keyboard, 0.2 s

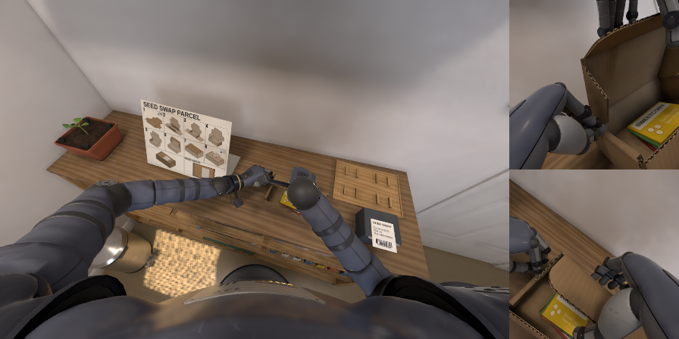R 136 566 307, 2 100 7, 32 -7 94, 69, tips 15 4 124, 21 87 125, 4 89 126, -12 90 122, -27 90 109. L 65 653 376, 64 76 11, -61 59 -54, 0, tips 12 -49 121, 22 -47 124, 4 -53 126, -13 -47 121, -28 -49 109. Base. Head 0 56. Camera 1548, 0 83 56, 100 0 0

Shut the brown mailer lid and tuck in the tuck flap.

R> a2 r4 w5 i1 e2 x1
